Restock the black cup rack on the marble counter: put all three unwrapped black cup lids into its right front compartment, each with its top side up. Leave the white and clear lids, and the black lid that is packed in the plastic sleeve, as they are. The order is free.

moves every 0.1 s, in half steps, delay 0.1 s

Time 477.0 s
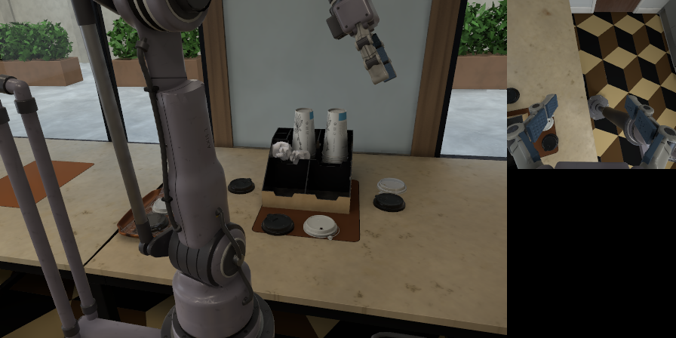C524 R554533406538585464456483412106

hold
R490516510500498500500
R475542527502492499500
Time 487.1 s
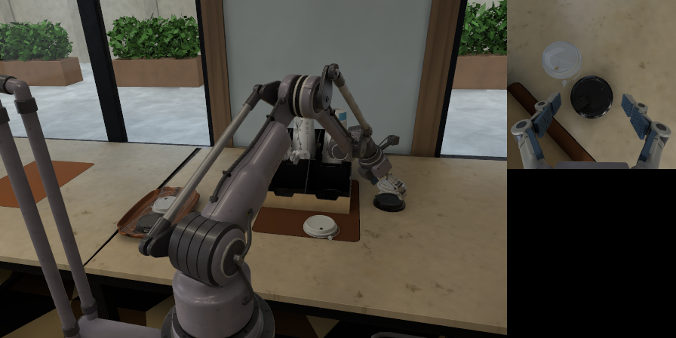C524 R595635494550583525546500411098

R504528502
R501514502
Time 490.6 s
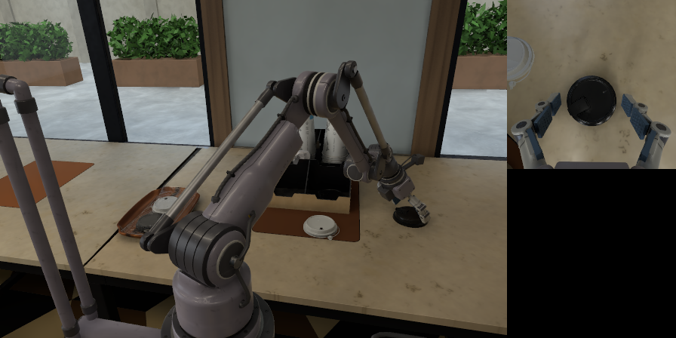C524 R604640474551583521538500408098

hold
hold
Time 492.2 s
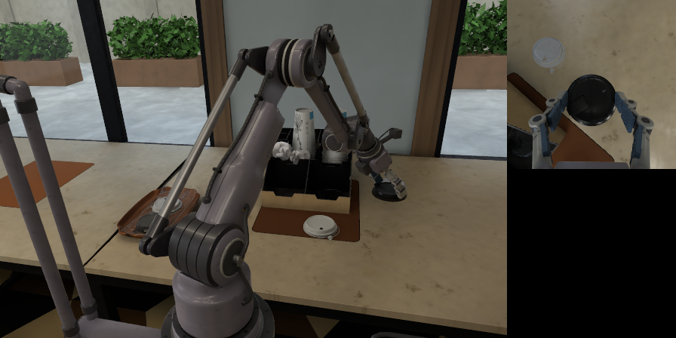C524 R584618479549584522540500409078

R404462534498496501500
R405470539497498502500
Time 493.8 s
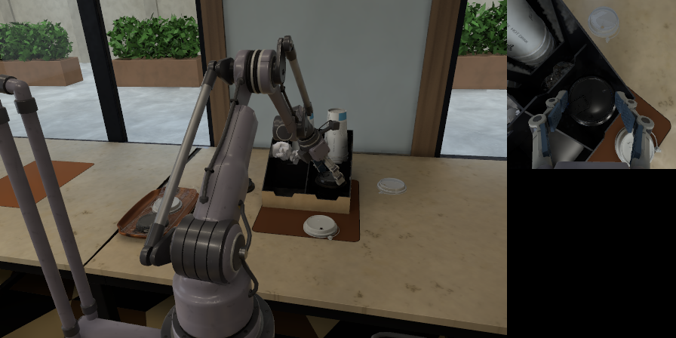C524 R553626504547586522543500410078

R501546502
R498538501
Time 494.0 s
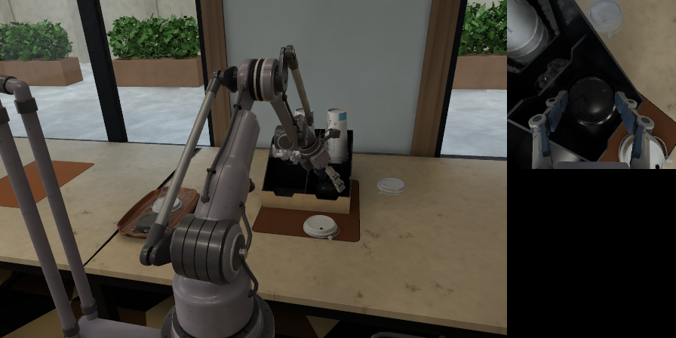C524 R554630504547586522543500410078

R498530501
R499518498
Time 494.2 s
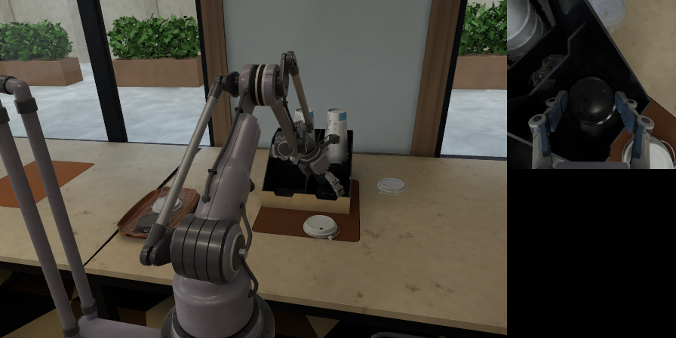C524 R554635504547585522543500410078

R500508500500500500510
R500502500500500500507
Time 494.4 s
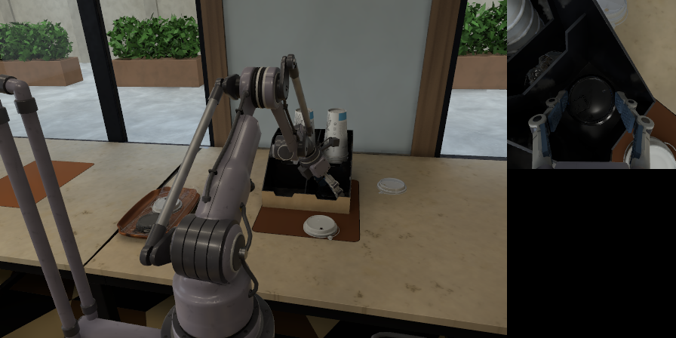C524 R553636504547585522543500410078

hold
hold
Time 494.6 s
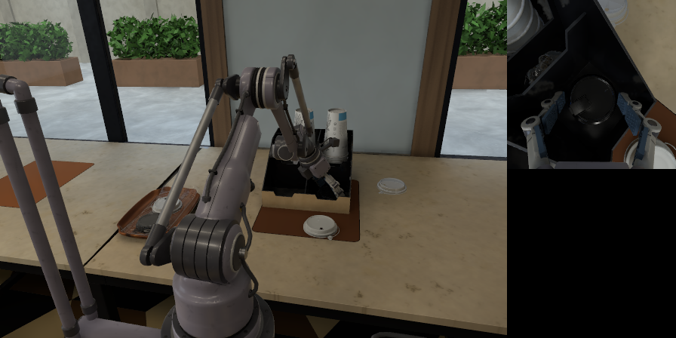C524 R553636504547586522543500410085

R500500500
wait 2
R500466500
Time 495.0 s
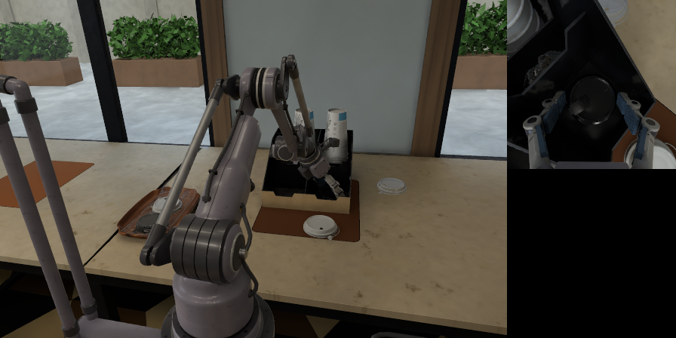C524 R553636504547586522543500410086

R499432498
R492424496
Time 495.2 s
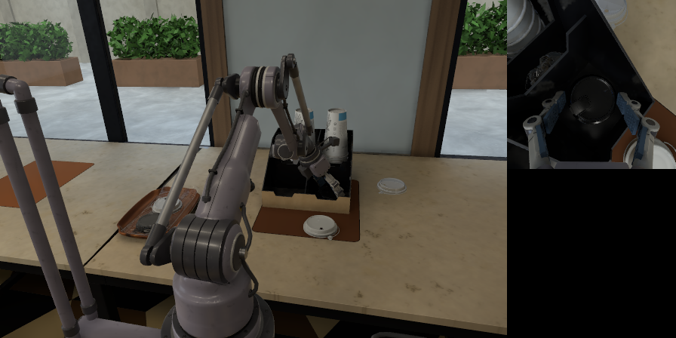C524 R553631504547585522543500410086

R481430494
R456440487500498500500
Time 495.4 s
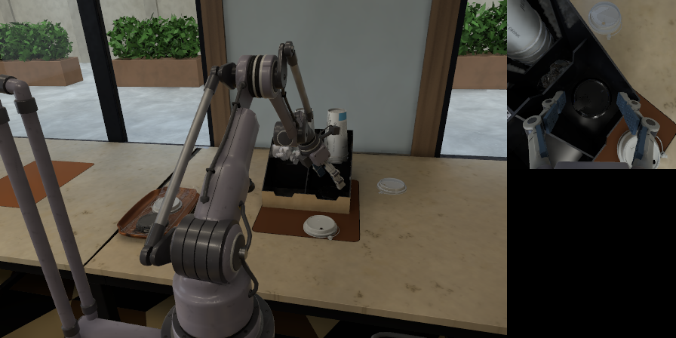C524 R552623503547586522543500410086

R432450485
R411462493502498499500
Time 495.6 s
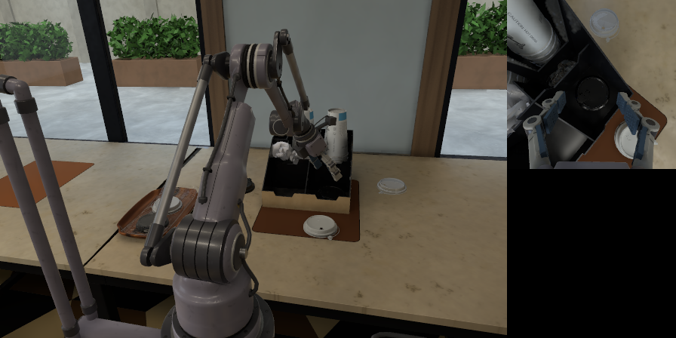C524 R546616502546586523544500410086

R401476502500496497500
R393490513500494497500
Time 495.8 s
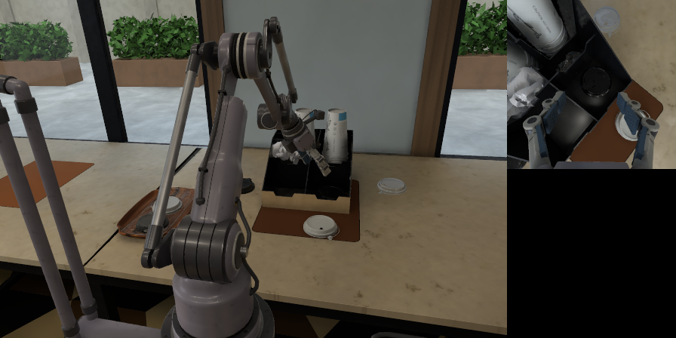C524 R536613501547585524545500411086

R395498521500496497506
R396506530500496500500
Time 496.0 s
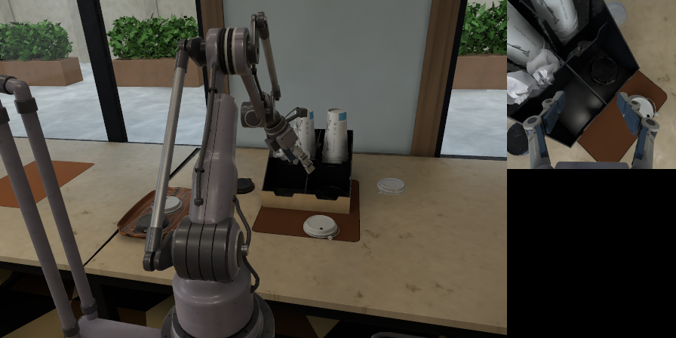C524 R524612503547585525547500412086

R398514536500494500512
R402520541502494499500
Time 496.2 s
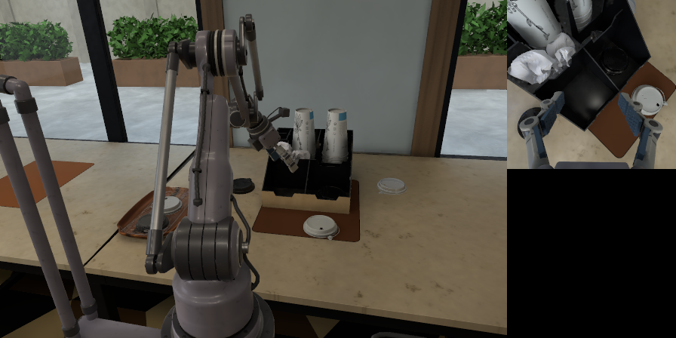C524 R513613507547585526548500412094

R405522546502494499500
R410524552502494499500
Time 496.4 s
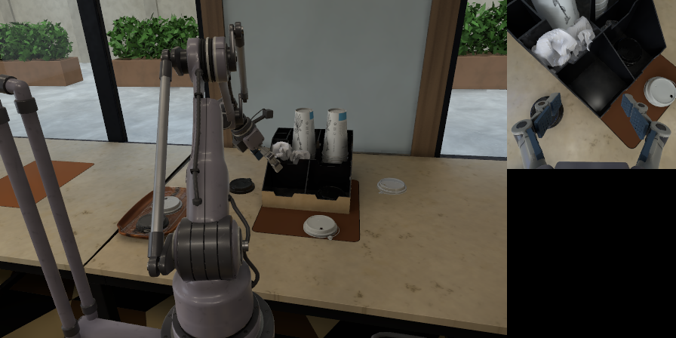C524 R502615512547584527550500413098

R412528556502496499500
R420534557502496499500
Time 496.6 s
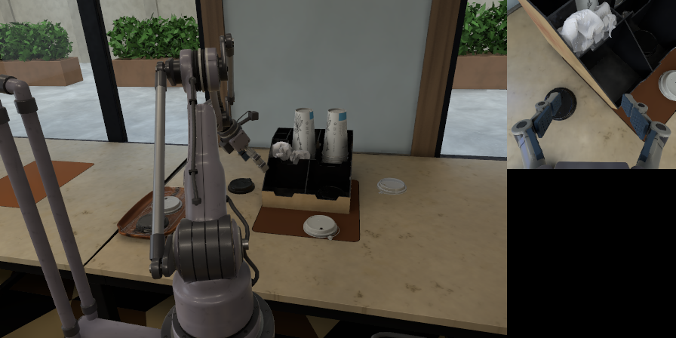C524 R494617517547584528552500414098

R432538553502494499500
R456538541
